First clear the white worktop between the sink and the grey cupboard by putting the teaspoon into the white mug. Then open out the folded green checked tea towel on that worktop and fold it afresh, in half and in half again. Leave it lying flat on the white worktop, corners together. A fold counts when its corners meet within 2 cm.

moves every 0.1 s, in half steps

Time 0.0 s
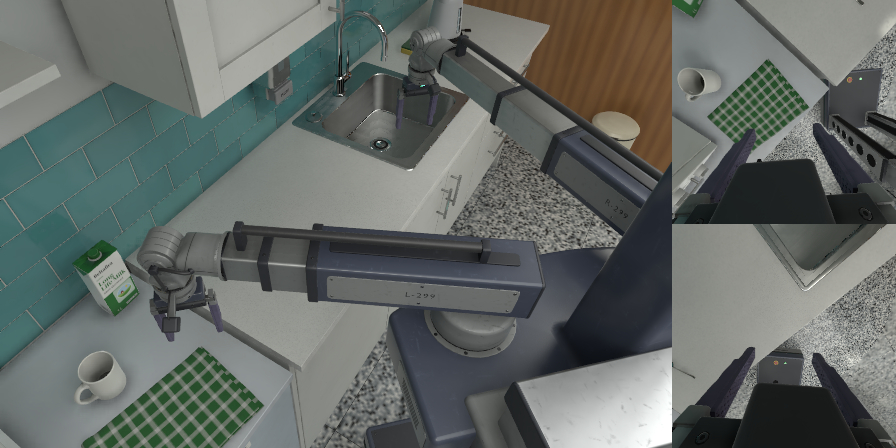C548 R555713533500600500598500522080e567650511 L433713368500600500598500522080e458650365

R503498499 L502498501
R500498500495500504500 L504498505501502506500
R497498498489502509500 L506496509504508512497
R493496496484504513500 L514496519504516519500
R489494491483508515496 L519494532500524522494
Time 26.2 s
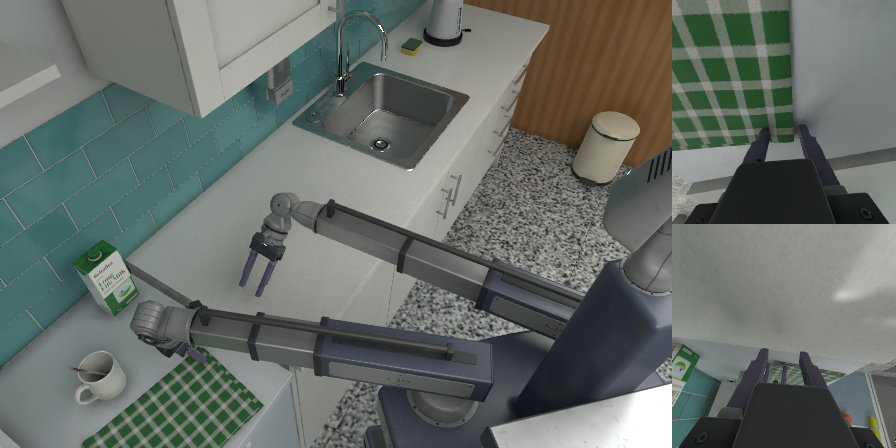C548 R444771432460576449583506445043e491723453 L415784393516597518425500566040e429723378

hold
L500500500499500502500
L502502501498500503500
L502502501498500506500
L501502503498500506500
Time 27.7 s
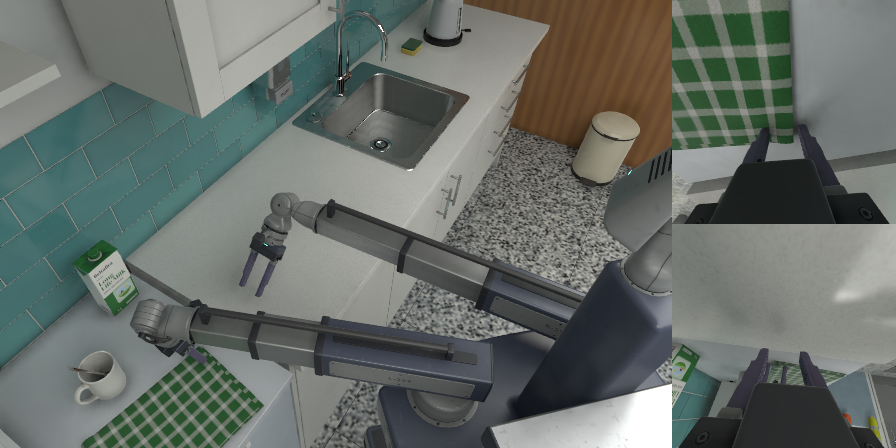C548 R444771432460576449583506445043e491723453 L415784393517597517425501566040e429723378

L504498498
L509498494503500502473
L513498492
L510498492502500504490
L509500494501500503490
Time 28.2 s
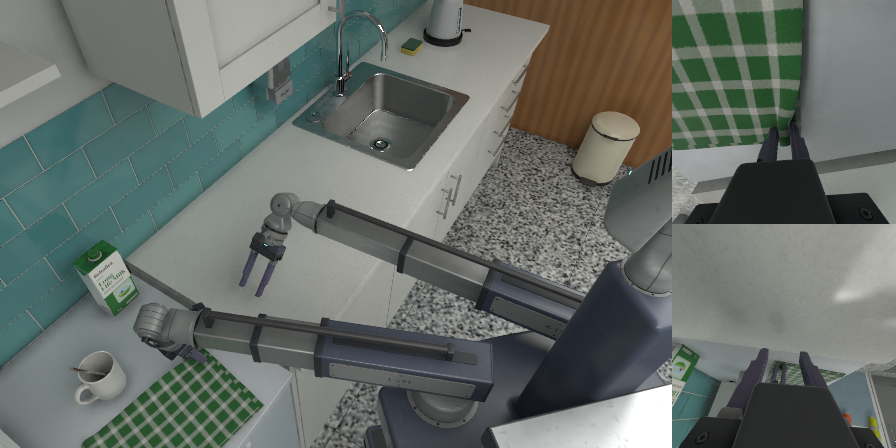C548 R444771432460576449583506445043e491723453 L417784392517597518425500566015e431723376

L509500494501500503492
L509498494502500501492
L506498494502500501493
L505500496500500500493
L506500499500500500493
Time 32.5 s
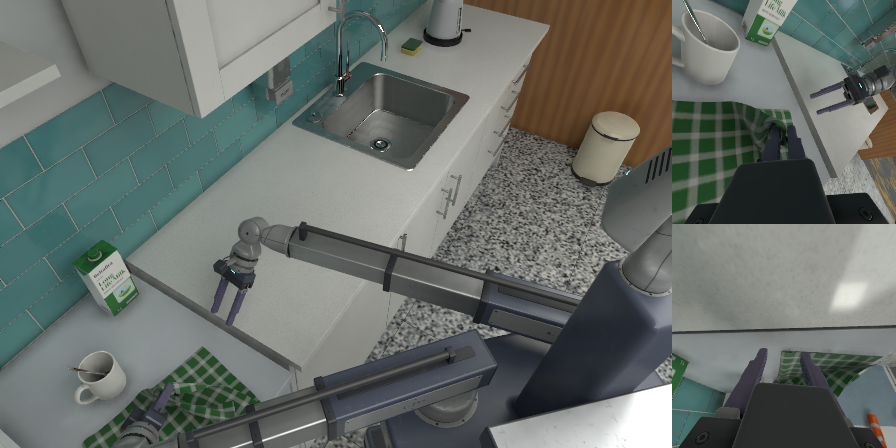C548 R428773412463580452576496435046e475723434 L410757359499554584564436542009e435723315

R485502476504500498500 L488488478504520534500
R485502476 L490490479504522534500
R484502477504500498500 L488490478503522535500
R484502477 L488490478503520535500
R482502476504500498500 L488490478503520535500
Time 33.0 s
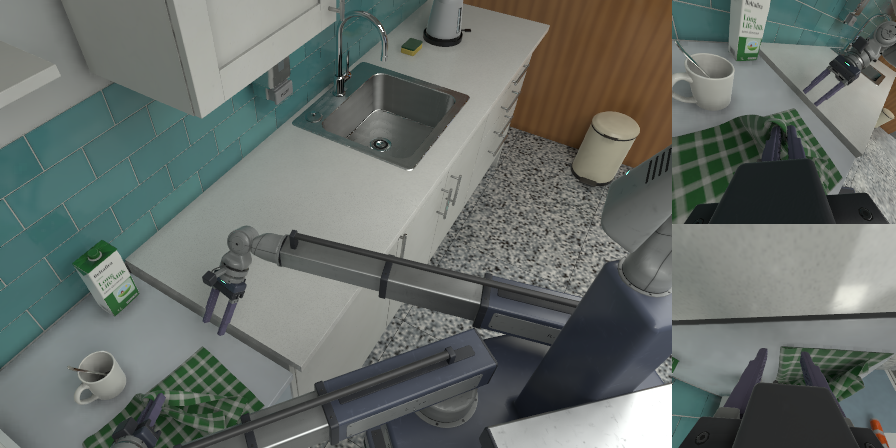C548 R423775406464582455576497435046e471723428 L407756353499551586586457527009e432723309

R484502477 L490490479502518537500
R486502478504500498500 L490490479502516537500
R486500478503502499500 L492488480502516537500
R486500478504502501500 L492488480502514537500
R489500483504502501500 L491490484501512532500
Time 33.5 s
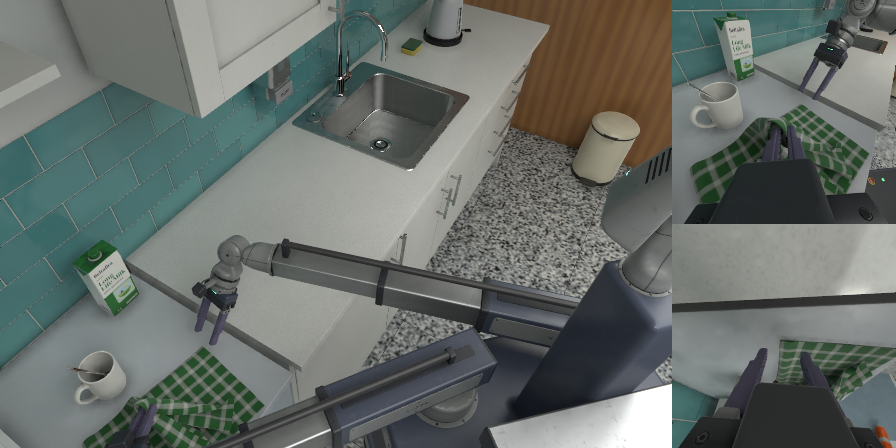C548 R419776400464583458575499434046e466723421 L404754348495548587598486513008e431723304

R491500489504500501500 L493492488500510522500
R496498495 L497494493499506512500
R498496499502500501500
R502496501
hold
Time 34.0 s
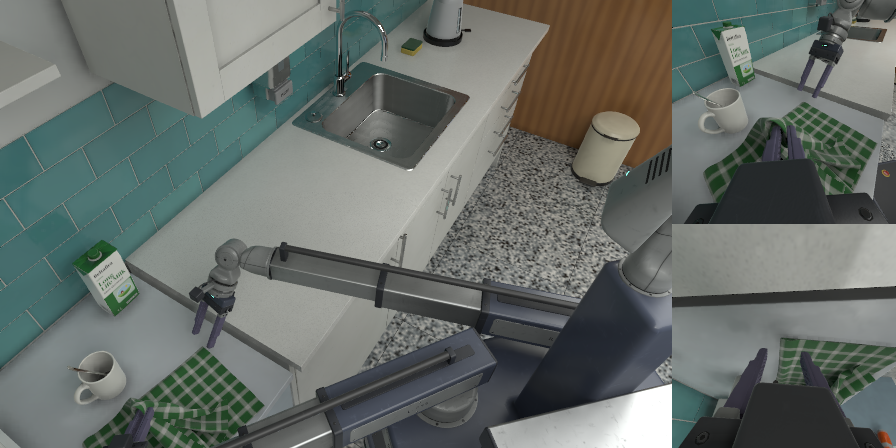C548 R418776399464584459575500434046e465723419 L403754346495548588599494510008e430723302

hold
hold
R497506491506500494497
R491516482512500489500
R484526473521500483500
R484528473524500478500
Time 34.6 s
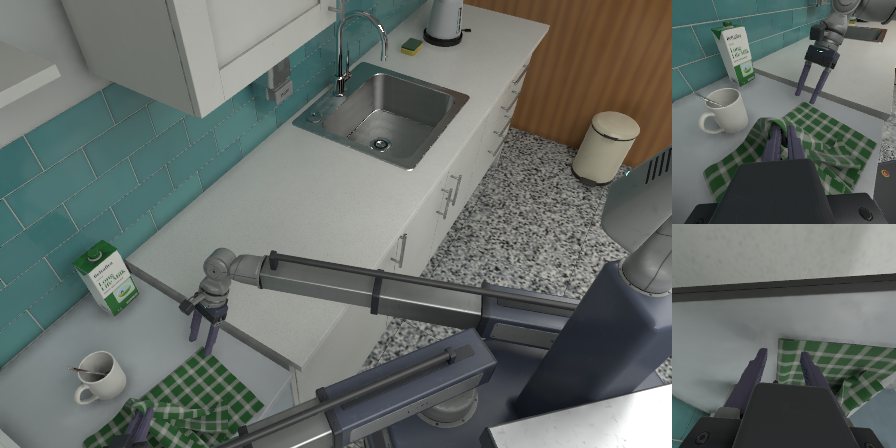C548 R416779396469589466575500434046e460723413 L403754346495548588599493510008e430723302

R490528479528500476500
R496522492528500476500
R500514500522502481500
R502506501515500488500
R503502502504500493500
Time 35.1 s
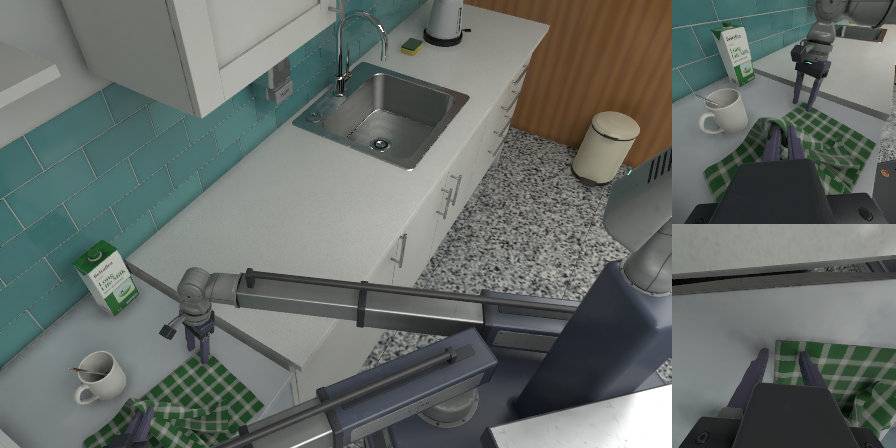C548 R415784393486598485575500434042e449723400 L404753346495548587599494510008e430723302

R503502502499500494486
R507502497498500496500
R510500492498498499472
R514500490500498500500
R514500490502500501465
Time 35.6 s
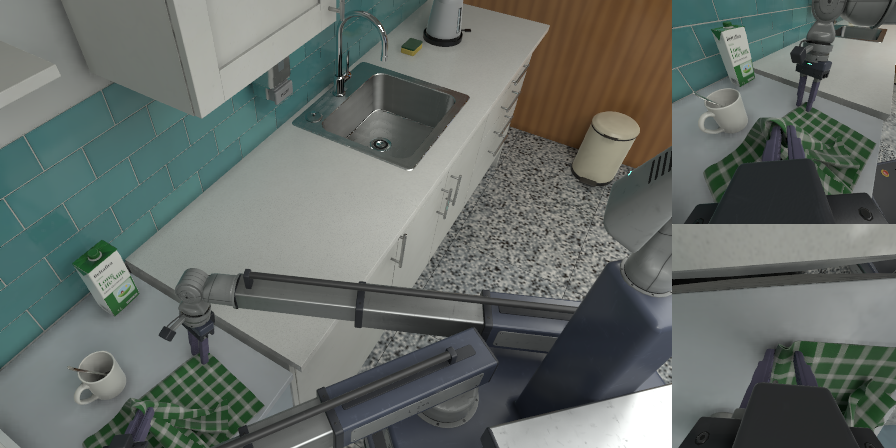C548 R417784391490598483575496434022e448723400 L404753346495548588599494510008e430723302

R511500491
R509500494501500503500
R506500499
hold
hold
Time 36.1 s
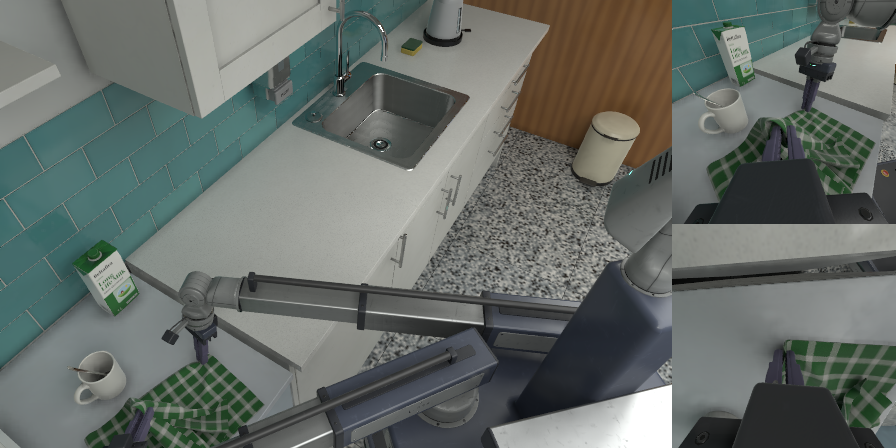C548 R418784390489598483575497434004e450723398 L404753346495548588599494510008e430723302

R502500501
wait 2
R505496503493498507500 L502496501502502504500
R508490506484496513500 L506492499504504508500
R513480509475492519500 L512484496506506513500
R517470511472490524500 L519478493508508517500
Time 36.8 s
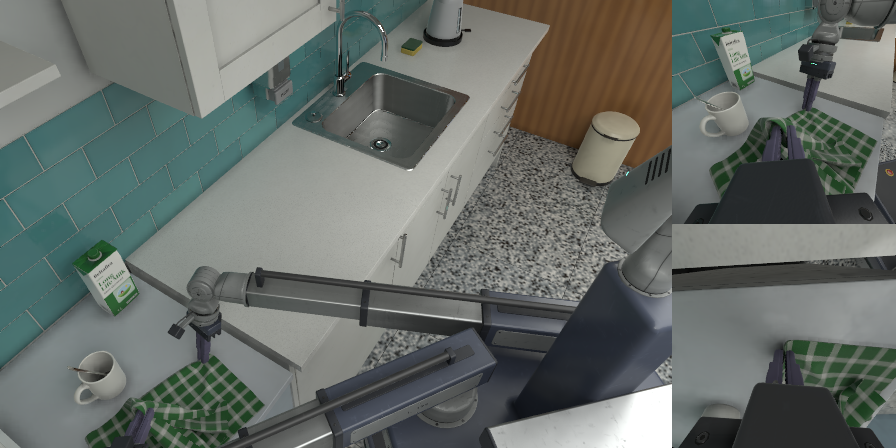C548 R419783390482595475577497436003e455724402 L404753346494546589600498507008e431724301

R521458516471488529500 L523470491510508521500
R524454518470486531500 L524468489511508527500
R534450528470488531500 L527466492512508532500
R548446539470490531500 L530466498511506534500
R564440552472496532500 L534462506513504530500
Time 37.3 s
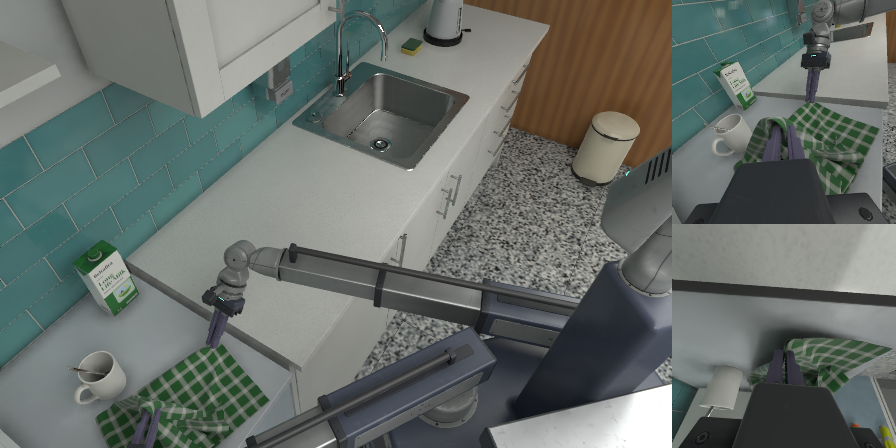C548 R426773396464579451583502444003e473723420 L410746343491536593598521502008e439723297

R574438561473498530500 L536462512512504525500
R581438566476502529500 L535462516513504521500
R584440568478504529500 L532464521513506521500
R583442567482504527500 L529464524512504518500
R583444570482502524500 L529466524512504518500
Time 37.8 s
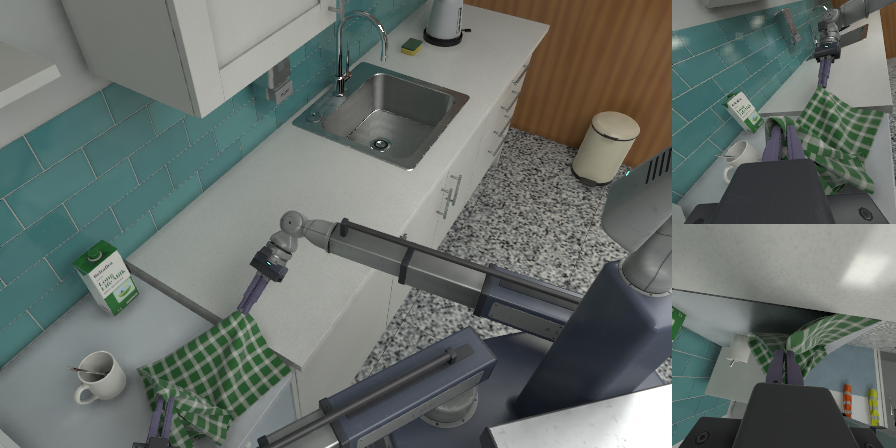C548 R445759411446557438580512441003e502723439 L418738347489523597592539502008e447723299

R585446571483502522500 L532468524512504518500
R587448572484504521500 L535470523511504517495
R587450572487504520500 L536472526510502514500
R587452572488504518500 L536472529508502513500
R587454575488506518500 L533474534509502511500
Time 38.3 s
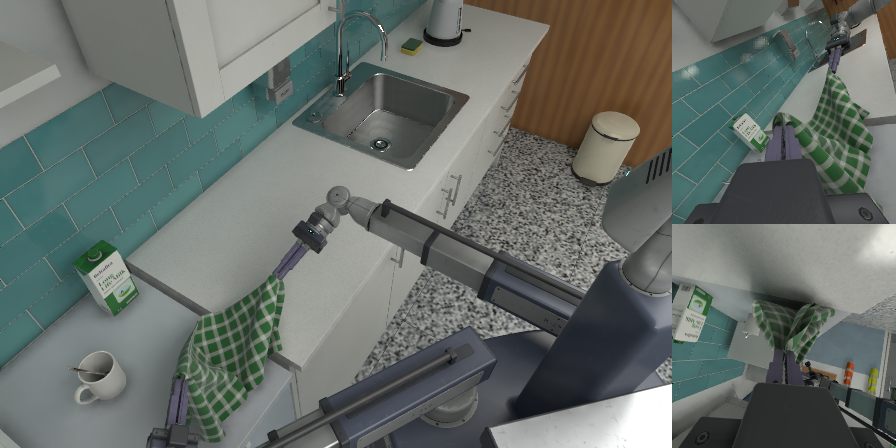C548 R466748429436539434576518437003e527723456 L426732353489513598587550503003e455723303

R589456576491506518500 L531476540509502511500
R589460576492506519500 L529478543509502508500
R587460575492508519500 L529478543508502506500
R588460573492508519500 L529478543509504504500
R590460574492508519500 L529478543509508504500
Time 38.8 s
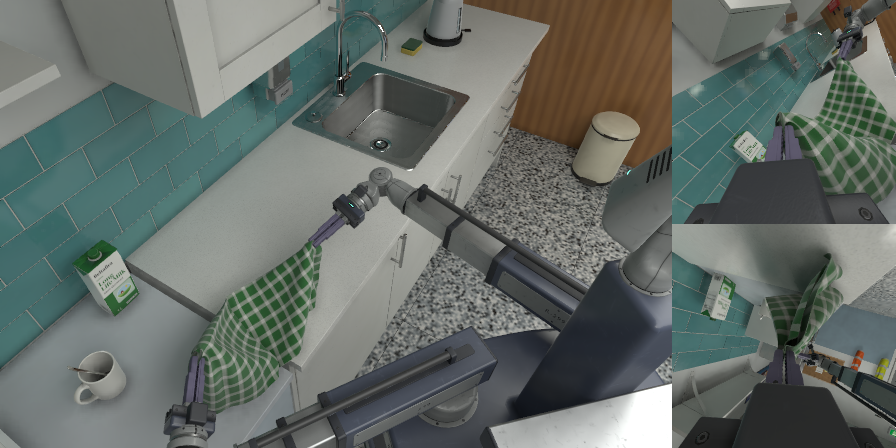C548 R488738447427523436568524431003e551723469 L433727363490506599583555505003e462723312

R589460576495508518500 L531478544509508501500
R590462577495510518500 L531480544509508501500
R590464577496510517500 L534480547509508501500
R590466577496510517500 L534482547507508500500
R590468577499508516500 L537484546507508497500
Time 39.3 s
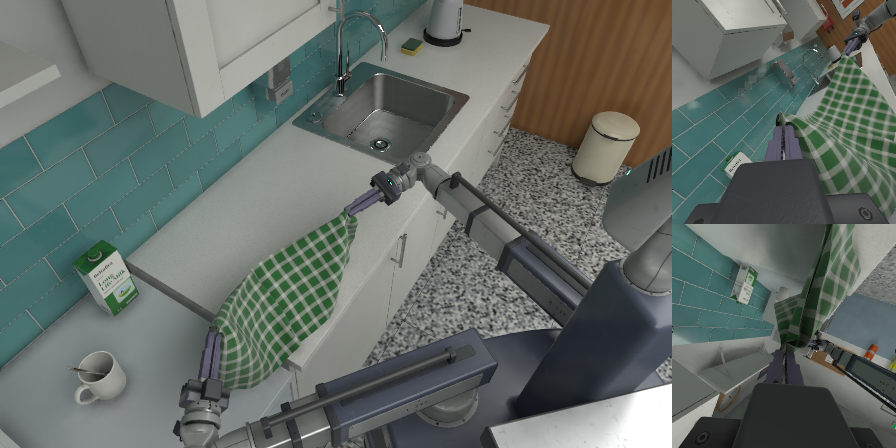C548 R510729466420510441558531425003e573723481 L440723374497499600583555503003e465723321

R592472578498508513500 L538486547507508497500
R592476578499508512500 L542486549506510499500
R591476580499508512500 L543488550504510498500
R590478577503512514500 L543490550503510495500
R592478578507516514500 L543490550503512495500
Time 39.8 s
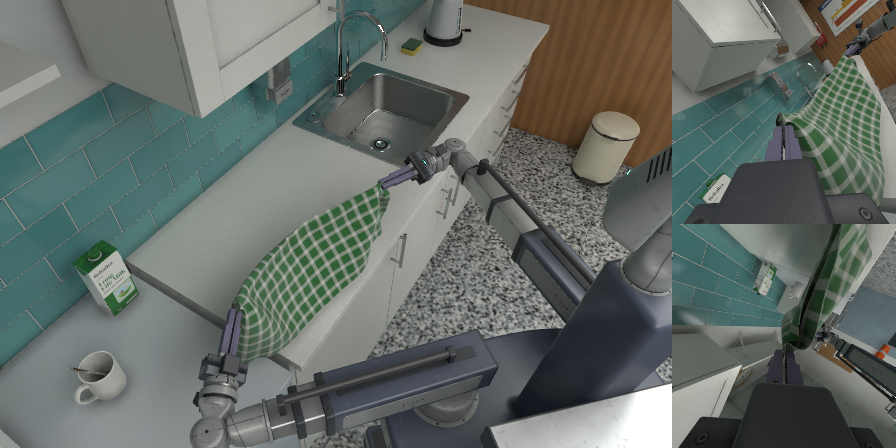C548 R532724485415501448549537421003e594723494 L450720386505495600585553499003e471723331

R592480578512522518500 L543490550504514493500
R592480578515526517500 L543490550503514492500
R593482576516528516500 L546492554501514491500
R594484575514524514500 L551494558501516491500
R595488573509516508500 L554496563501520488500
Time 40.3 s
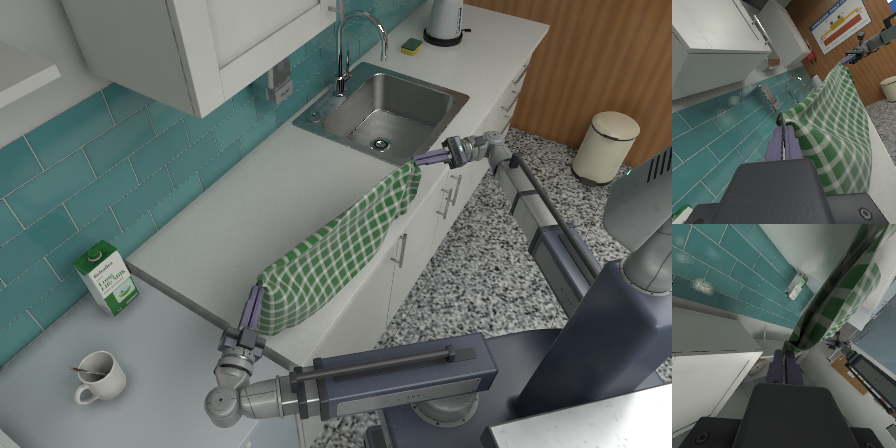C548 R555720504406494466526552419003e618723501 L461719399517492598588547489003e475723342

R593490569501506506500 L554498563497522486500
R576492555498504503500 L545498552497522486500
R552494537 L532498535496518488500
R525496517 L515498517
L504498505499504497500
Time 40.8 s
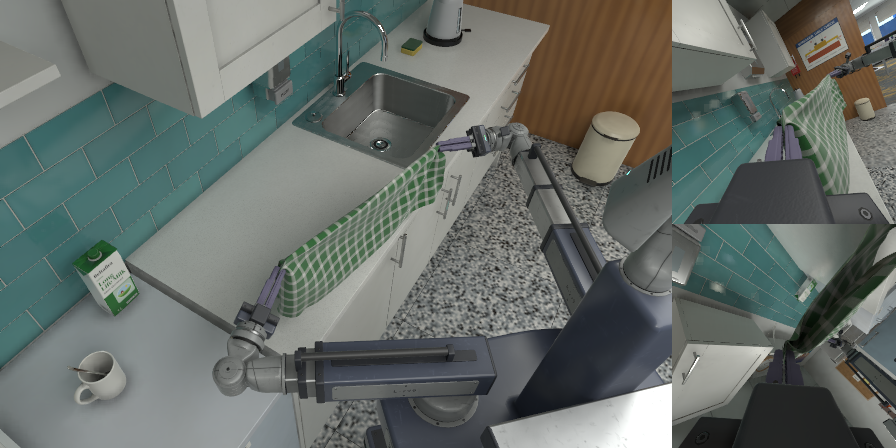C548 R571718516405492470522553418003e632723510 L470718410531492595589538474003e476723352

R502498501
L501498498
hold
hold
L500498500
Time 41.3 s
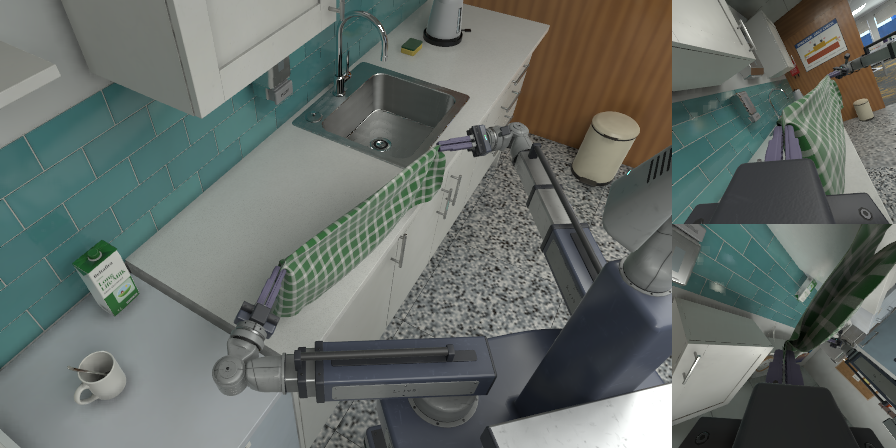C548 R571718516405492470522553418003e632723510 L470718410531492595589538474003e476723352

hold
L498498499
R502498501500502500500
hold
hold
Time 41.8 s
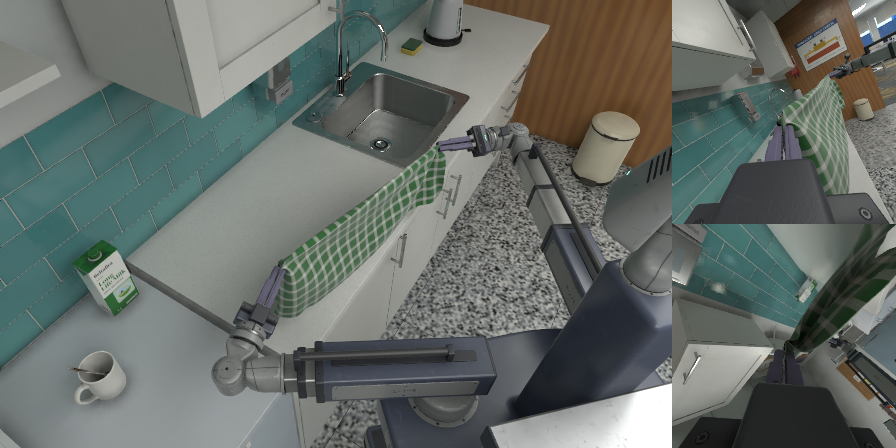C548 R571718516405492470521553418003e632723509 L470718410531492595589538474003e476723352

hold
hold
hold
hold
hold
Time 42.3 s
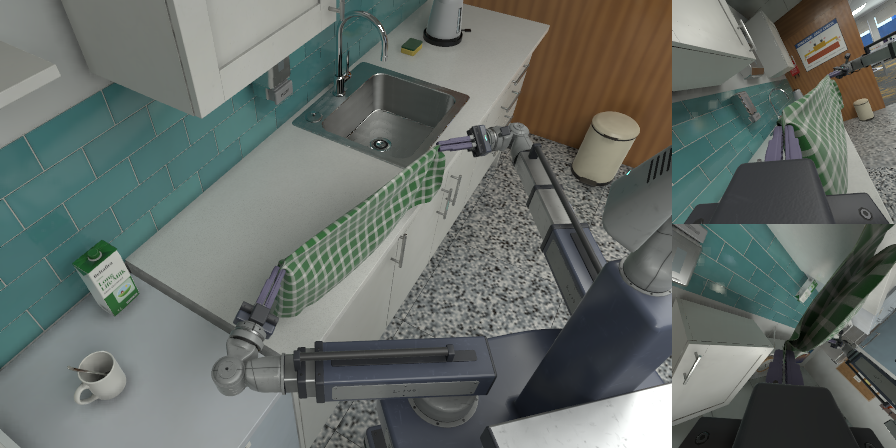C548 R571718516405492470521553418003e632723509 L470718410531492595589538474003e476723352

hold
hold
hold
hold
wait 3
R500500500492498497500 L502502501496500492500
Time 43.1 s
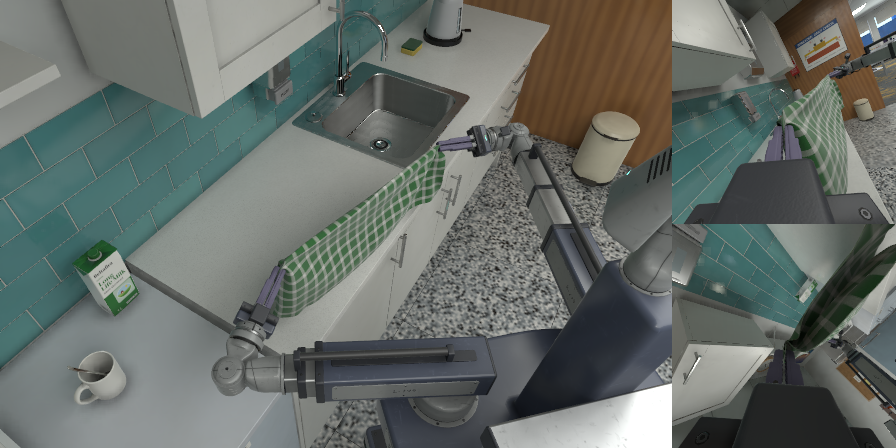C548 R571718516405492470521553418003e632723509 L470718410531492595589538474003e476723352

R500504500484496492500 L502504501491500484500
R502508501474496488500 L502508501486500474500
R501510503468496483500 L500510500483500467500
R501510503466496482500 L500510500483500465500
R502510501466498482500 L502510501483500465500
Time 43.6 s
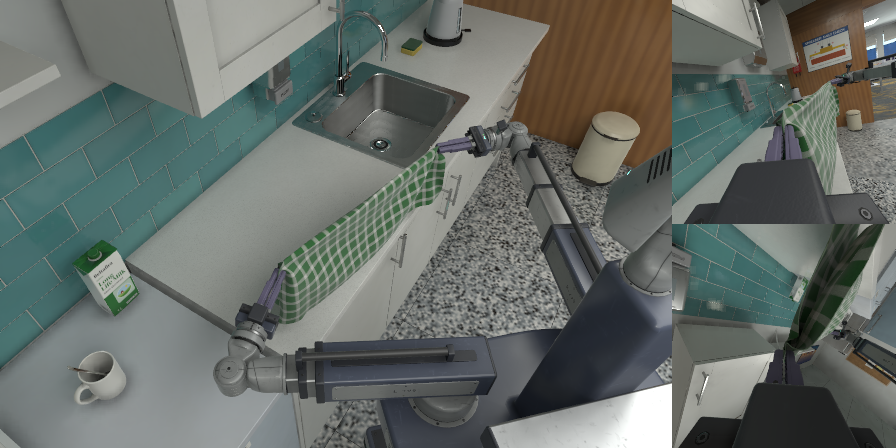C548 R571721516405495468529531409003e632723511 L470721410530495595595515471003e476723352

R502510501468498483500 L502510501482502462500
R502510501468500483500 L502510501482502462500
R498512503469500482500 L499512502481500463500
R493518507468500479500 L495518504480500465500
R482530517473498475500 L485530512476498472500
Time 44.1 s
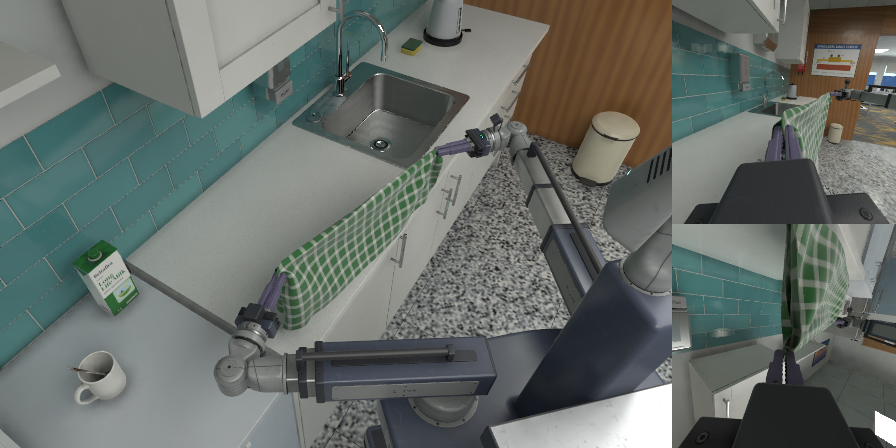C548 R570724517405501468532501405003e631723512 L470724411530501595594480471003e476723352

R467544528478496471500 L474544521472498481500
R452558540487492465500 L461558529468498493500
R442568548496488463500 L452566536468500505500
R441568549500482464500 L448568538467506509500
R445564547502478465500 L452566536469512511500
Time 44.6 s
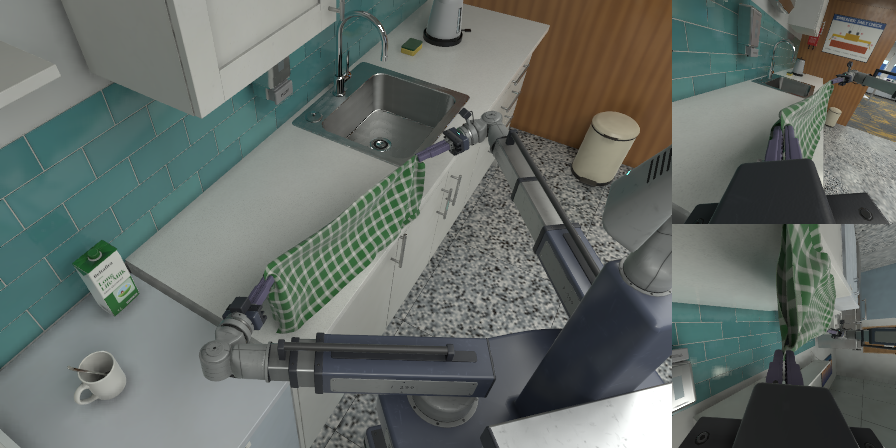C548 R558738526411523460537482409003e617723526 L460738418531523592592469477003e466723359

R446564546507476468500 L453564534470518509500
R444566544513476470500 L452564536469522511500
R443566546520478473500 L450566536468522512500
R441566545527482474500 L450566536469522518500
R444564544532484481500 L453562534471520522500
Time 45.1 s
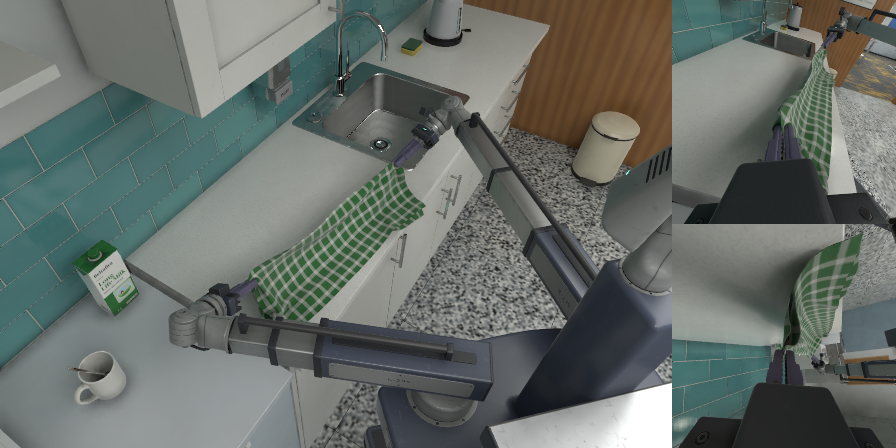C548 R546752536427546449548481414003e595723545 L449753426541546579591470470003e447723375

R446558541534484484500 L455558532476520525500
R449554541538482487500 L457552532480520530500
R450550539537482488500 L460548528483520532500
R452546536537482488500 L462546528483520532500
R455544535537482488500 L463544526483520529500
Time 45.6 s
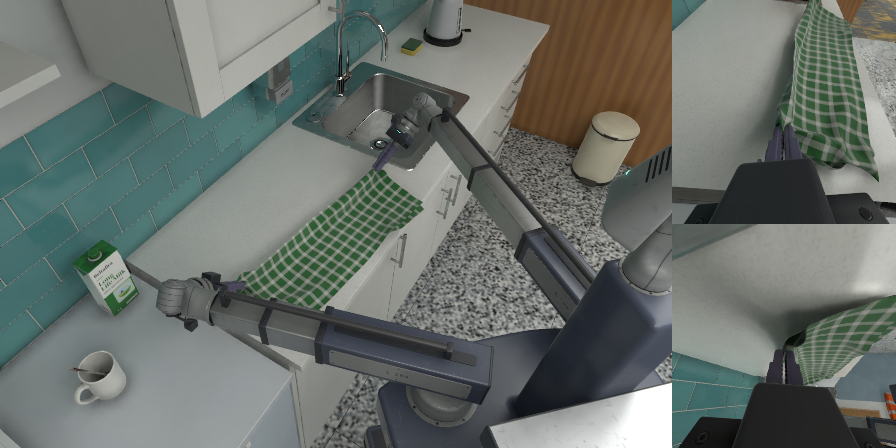C548 R531767547443570457560501420003e576723550 L437768435539570560589486457003e437723390

R456542533537482488500 L463540526481522528500
R459538533538484489500 L465538524483522529500
R458534530538486489500 L465536524483522529500
R462532528538488489500 L467534524482520527500
R468524522531492489500 L473526518484516521500
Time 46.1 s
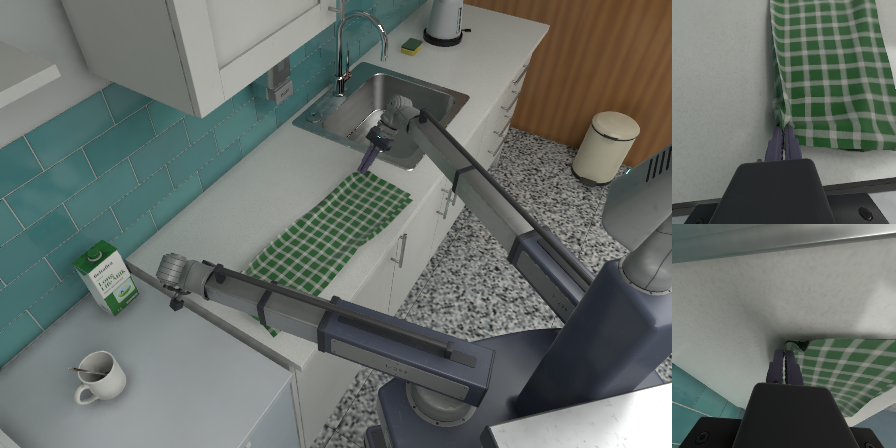C548 R520777555455586475571518432003e559723548 L428777441530586541582499442003e433723406

R479516517524496492500 L482518512486512514500
L493508507
R498500503
L500498500
hold
L500498500500500500500
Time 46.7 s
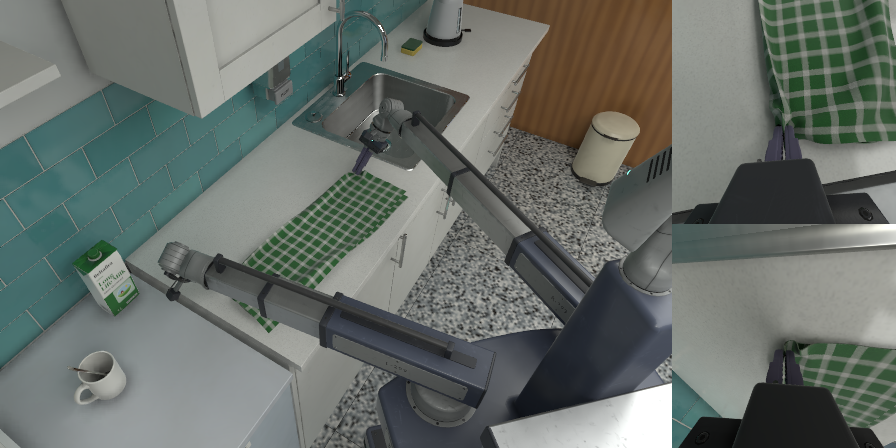C548 R517779557458589484573522435003e554723545 L425780443527590534578500438003e432723412

hold
hold
R501498498 L503496499
hold
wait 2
R505492496492502504500 L507490497507494497500
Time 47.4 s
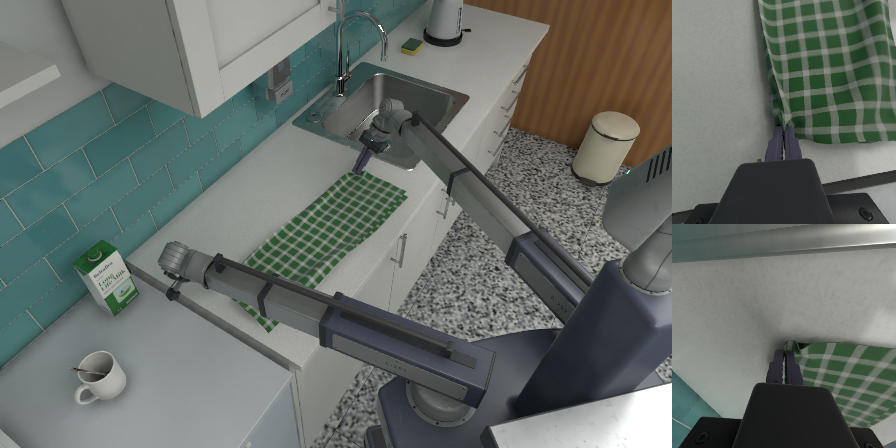C548 R517779557458590484573522435003e554723545 L425780443527590533578500438003e432723412

R511484491484506509500 L512482493514488493500
R518474488477510513500 L518472488519482486500
R523466484473514518500 L520462484521478480500
R527460482472518520500 L523458484520476473500
R528458480471520519500 L524454482518478469500
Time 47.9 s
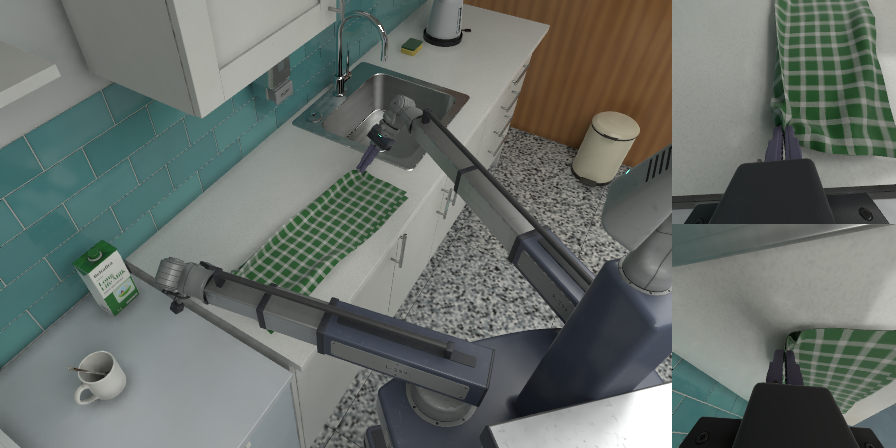C548 R521774554447580473564517425003e564723548 L429774440531581550587497450003e433723401

R529454478471518519500 L527452482517480468500
R532452478471518519500 L529450481517480468500
R535448476470518521500 L530448479517480468500
R538444472468516519500 L532444478518480469500
R540442472468516519500 L533440476520480473500
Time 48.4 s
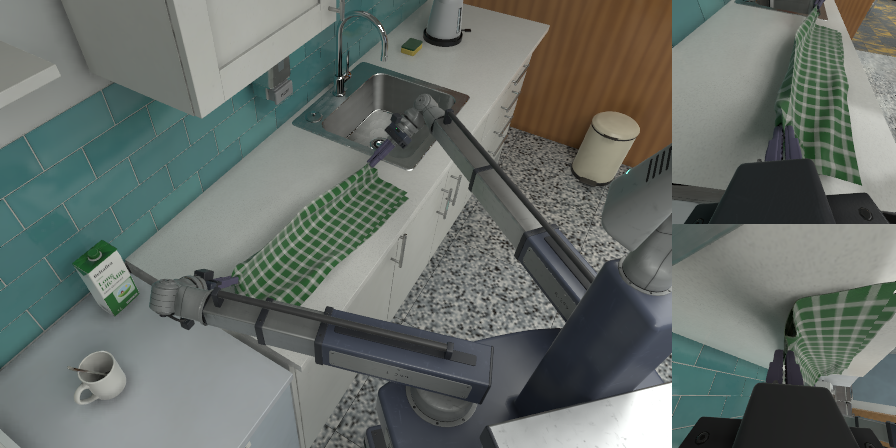C548 R529762548431562464550505413003e580723547 L436763436541562567591479464003e435723388

R542440470466514518500 L535440476523480477500
R543438468465514517500 L538436475524480475500
R545436468465512517500 L538436475524480475500
R547434466463512519500 L537434474524480475500
R547432466463512519500 L539432473524480478500
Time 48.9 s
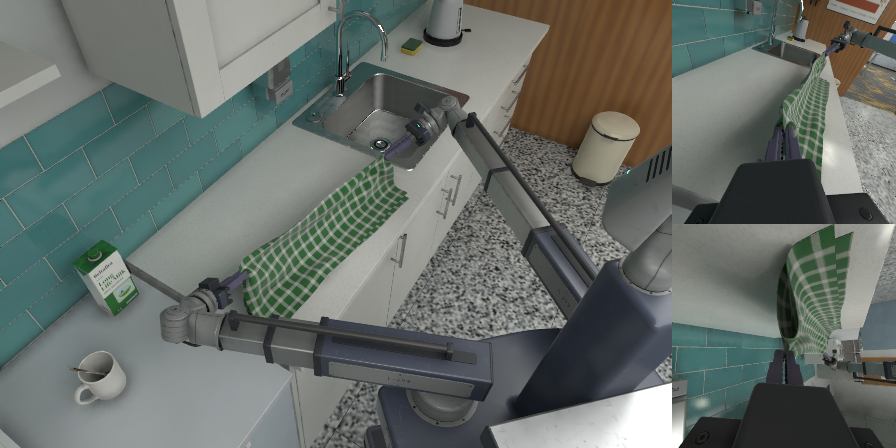C548 R539748541418539458540486409003e596723543 L444748430538539584591466474003e445723373

R549430463467512521500 L542430470525482476500
R555426460470512523500 L545426468525486473500
R562424454473510526500 L549422463527492470500
R567422451474508528500 L553420461529496471500
R564424451483512529500 L552424462529494478500
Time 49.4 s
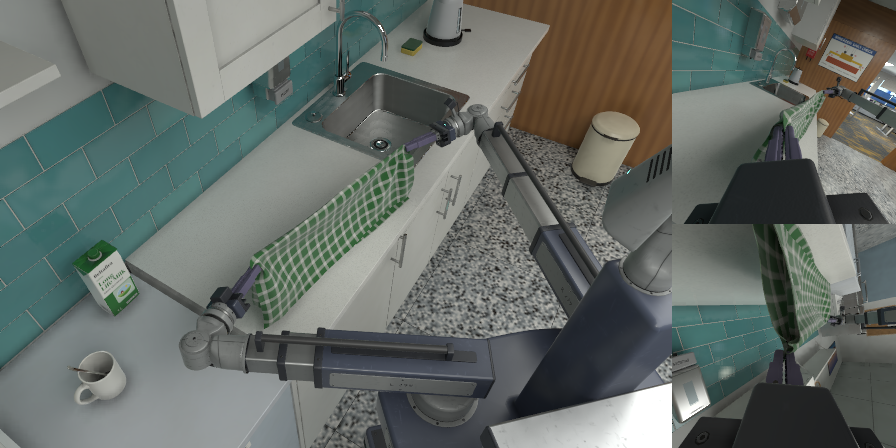C548 R552731530410512459536470412003e613723531 L455731421534512593584452475003e459723362

R561430452493516532500 L550430464529492486500
R565430449496516531500 L554430462529492488500
R569432447492510531500 L557432458528496487500
R562446454490502522500 L550446461522500488500
R544464467491496513500 L539464471514504490500
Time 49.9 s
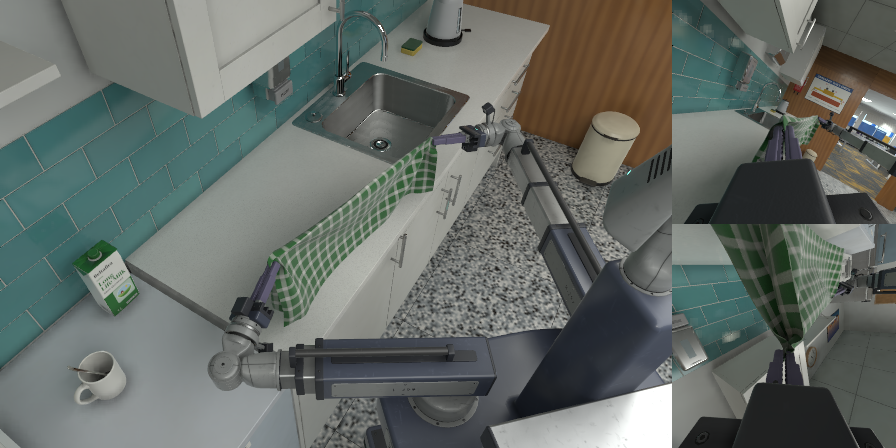C548 R568715518406487468534472410003e629723513 L468716412530487595580449468003e475723353

R525482483 L521482483
R511492495498498503500 L509492494
hold
hold
hold
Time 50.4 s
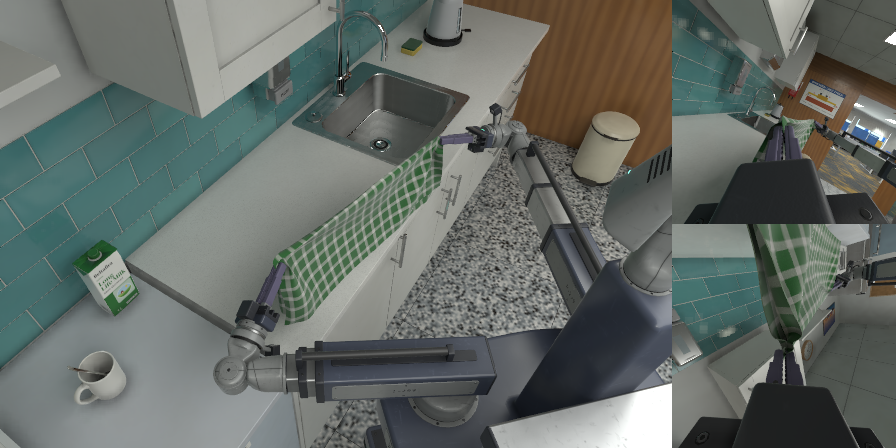C548 R571713516407484467537471411003e631723512 L471713410531484594578448465003e476723352

hold
hold
hold
hold
hold
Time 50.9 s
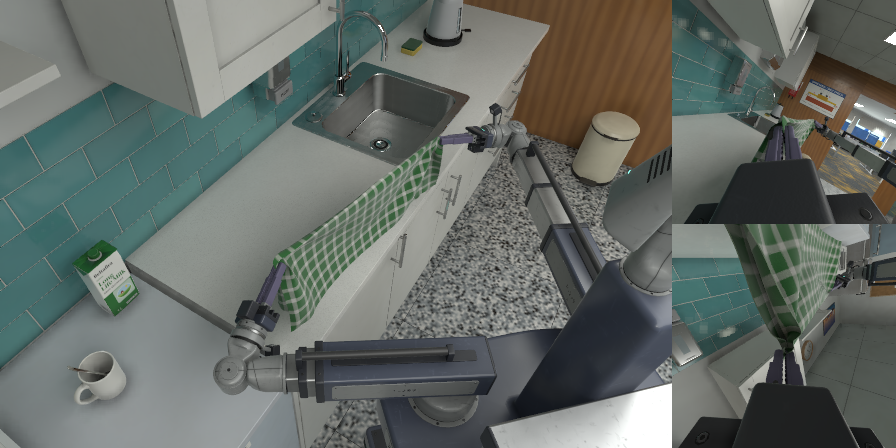C548 R571713516407484467537471411003e631723512 L471714410531484594578448465003e476723352

hold
hold
hold
hold
hold
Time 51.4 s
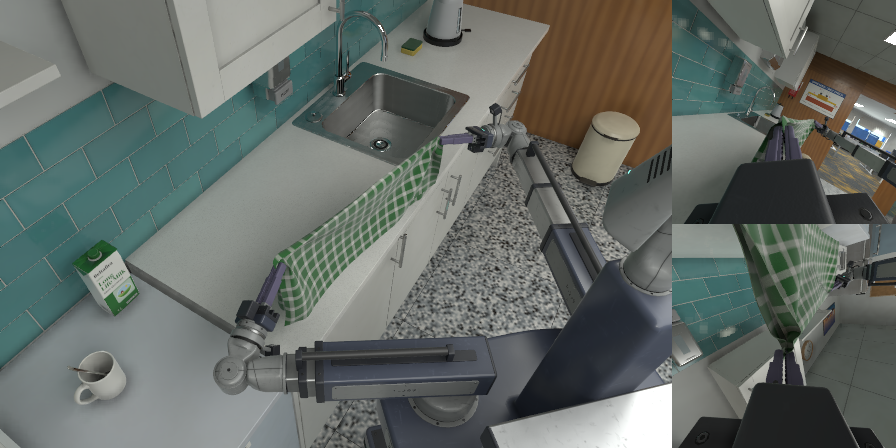C548 R571713516407484467537471411003e631723512 L471714410531484594578448465003e476723352

hold
hold
hold
hold
hold
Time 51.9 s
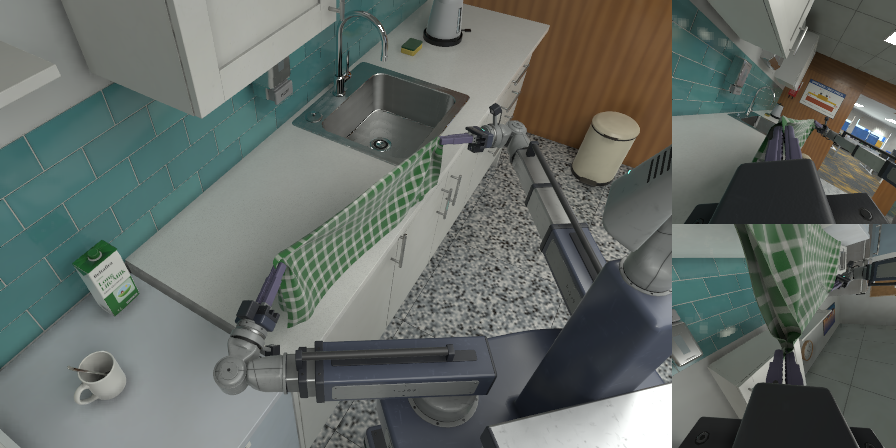C548 R571713516407484467537471411003e631723512 L471714410531484594578448465003e476723352

hold
hold
hold
hold
hold
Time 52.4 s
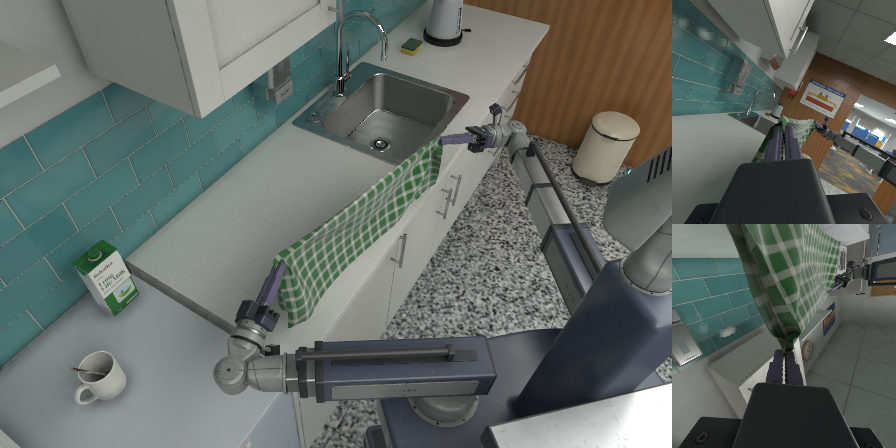C548 R571713516407484467537471411003e631723512 L471714410531484594578448465003e476723352

hold
hold
hold
hold
hold
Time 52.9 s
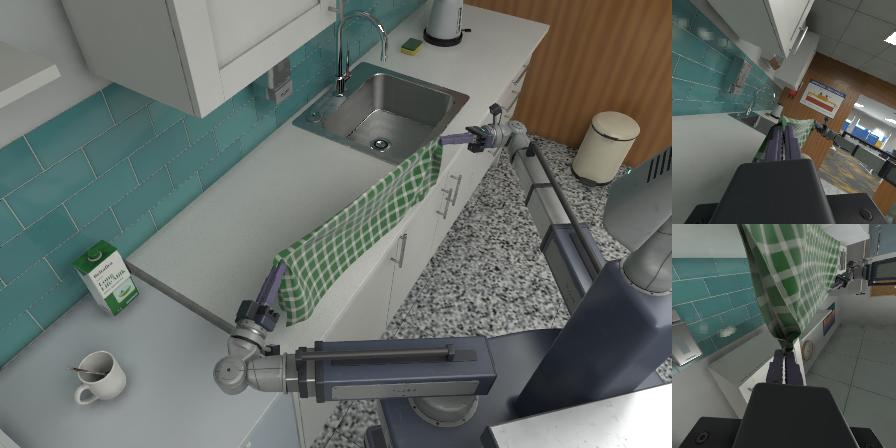C548 R571713516407484467537471411003e631723512 L471714410531484594578448465003e476723352

hold
hold
hold
hold
hold
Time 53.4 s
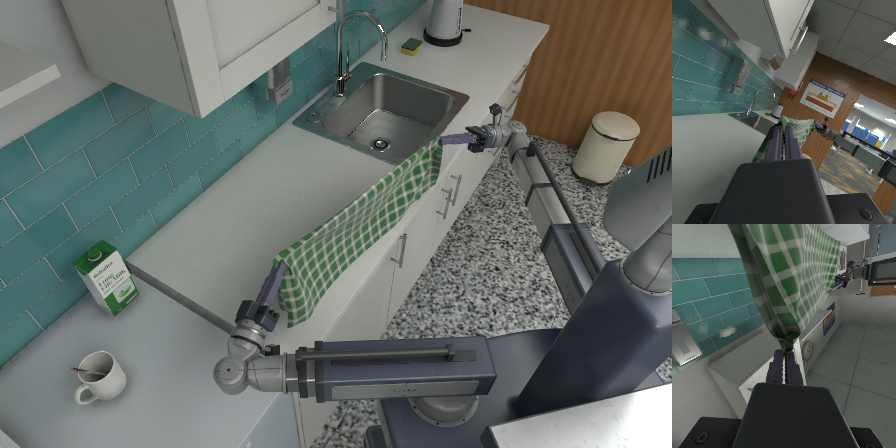C548 R571713516407484467537471411003e631723512 L471714410531484594578448465003e476723352

hold
hold
hold
hold
hold
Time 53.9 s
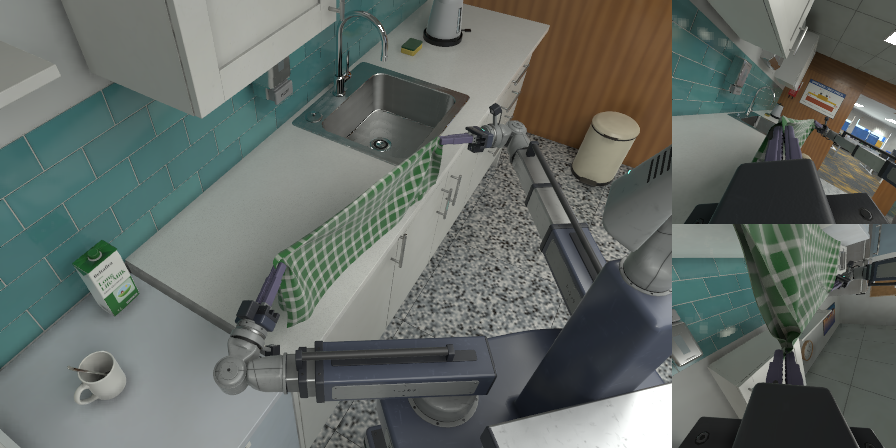C548 R571713516407484467537471411003e631723512 L471714410531484594578448465003e476723352

hold
hold
hold
R519500522504504501500 L520498521502506504500
R539500545509508504500 L542498542505514511500
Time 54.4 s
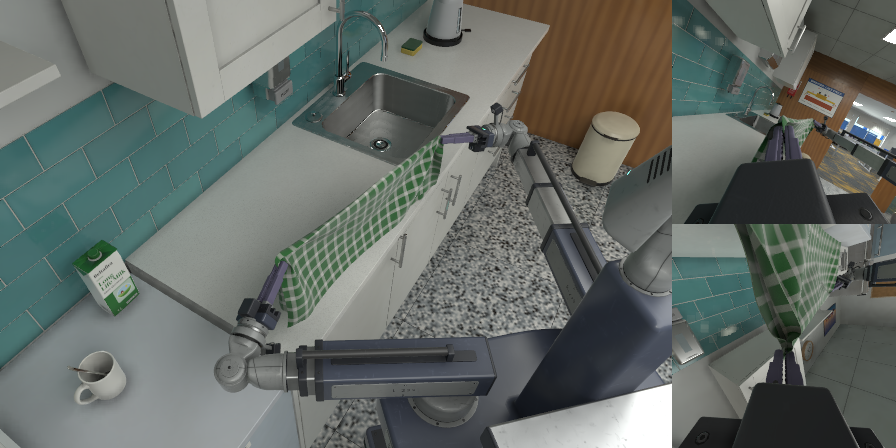C548 R573713518407484468535473410003e632723512 L473714412534484593578449463003e477723353

R563500571516514506500 L564496567506524516500
R574498583520518506500 L578498578508530517500
R582498590522520507500 L586498584509534516500
R582498590522520507500 L590498581508536513500
R584498587518518505500 L593498576506536509500
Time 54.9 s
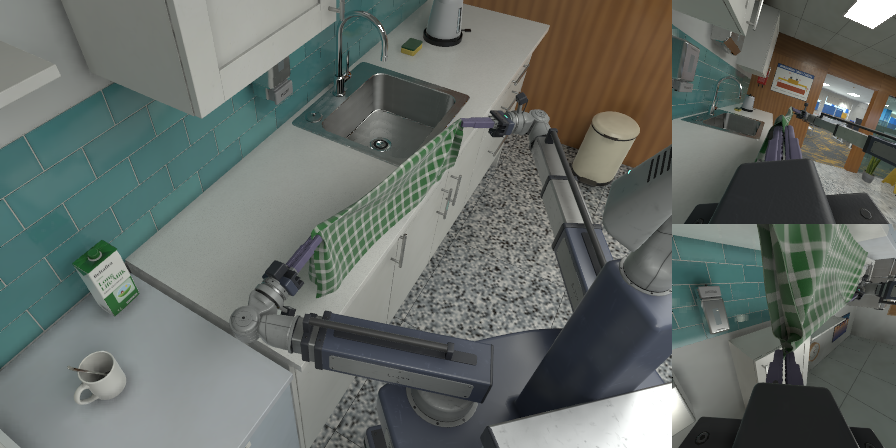C548 R591714539403484479522491403003e648723525 L492713431559484579570462440003e480723373

R582498583517516504500 L598500570504534505500
R584498580515516503500 L602500563502534501500
R583498577515516503500 L604498560498534499500
R583498574515518503500 L608500555497534498500
R581500573513518502500 L610502551496534499500
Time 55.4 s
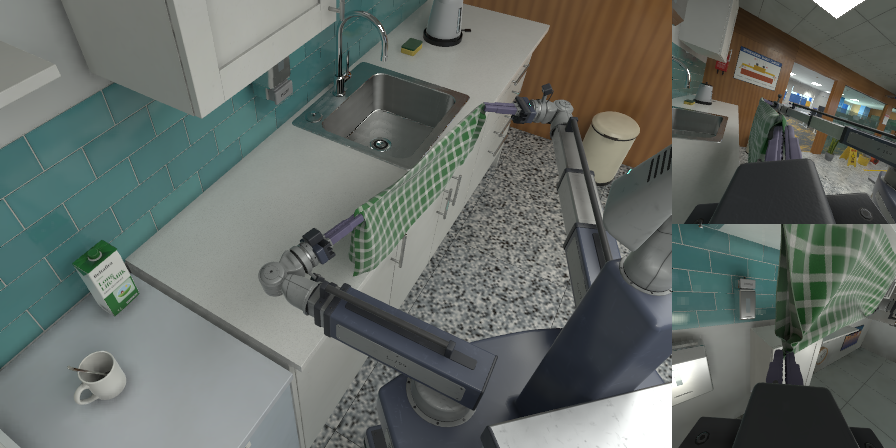C548 R610714556402484489510503401003e667723538 L515713445577484561553462424003e488723395

R578504571508512498500 L614506542494534501500
R574510566505506496500 L612512534495534504500
R563526557506502487500 L603528525492530512500
R551544546509502479500 L586546519491524521500
R528564526513500470500 L552564508490516529500
